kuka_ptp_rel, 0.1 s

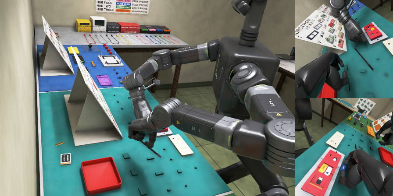R joints 72 7 -86 80 105 -72 -49, 336 103 10, -18 -13 -98, -50 87 -2, 10, tips 17 28 107, 18 64 108, 6 43 69, -10 41 62, -21 39 56. L joints 52 94 -62 129 90 -42 -10, 344 308 84, 0 0 -100, -72 69 0, 6, tips 18 -32 107, 18 -63 107, 6 -43 74, -10 -40 66, -21 -39 60. Torso joints 278. Base. Camera 306 993 634, 6 -88 -47, -99 -13 12

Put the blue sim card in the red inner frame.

R: PTP_REL {A1 0.39, A2 0.53, A3 0.34, A4 0.91, A5 0.21, A6 -0.33, A7 0.54}
R: GRIP(8.2)
L: GRIP(6.3)
